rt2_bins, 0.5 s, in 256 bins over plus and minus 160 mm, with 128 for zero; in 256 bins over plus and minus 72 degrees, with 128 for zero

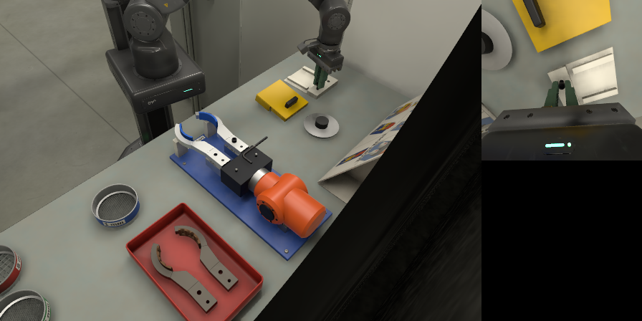R 404 418 41, 0 0 -100, -100 3 0, 12. Base. Camera 1059 -277 723, -55 34 -76, 51 86 2

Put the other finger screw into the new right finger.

0 133 112 169 128 128 135 233 128 128 128
